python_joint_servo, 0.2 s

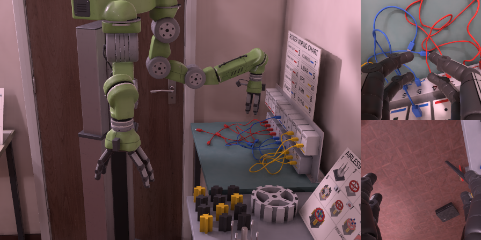R joints 63 6 88 23 111 158 44, 297 -617 297, 0 0 -100, 100 7 0, 126, tips 18 -74 147, 18 74 147, -18 74 147, -18 -74 147. L joints 31 -11 70 52 63 -149 -55, 442 405 168, -3 -5 -100, -7 100 -5, 21, tips 18 19 147, 18 -19 146, -18 -19 147, -18 19 147. Torso joints 821. Base. Camera 847 -1629 918, -33 87 -37, 93 36 1
right.servo_j([1.097, 0.098, 1.528, 0.406, 1.935, 2.765, 0.768])
right.gripper.move(0.126)
right.move_thumb(0.018, -0.074, 0.147)
right.move_index(0.018, 0.074, 0.147)
right.move_middle(-0.018, 0.074, 0.147)
right.move_ring(-0.018, -0.074, 0.147)
left.servo_j([0.542, -0.196, 1.222, 0.905, 1.100, -2.605, -0.964])
left.gripper.move(0.021)
left.move_thumb(0.018, 0.019, 0.147)
left.move_index(0.018, -0.019, 0.146)
left.move_middle(-0.018, -0.019, 0.147)
left.move_ring(-0.018, 0.019, 0.147)
torso.move(0.821)
base.move(0.000, 0.000, 0.000)

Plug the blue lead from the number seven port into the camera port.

right.servo_j([1.098, 0.093, 1.523, 0.415, 1.939, 2.761, 0.771])
left.servo_j([0.569, -0.310, 1.247, 0.978, 1.081, -2.598, -1.158])
left.move_index(0.018, -0.018, 0.147)
left.move_ring(-0.018, 0.019, 0.146)
torso.move(0.823)
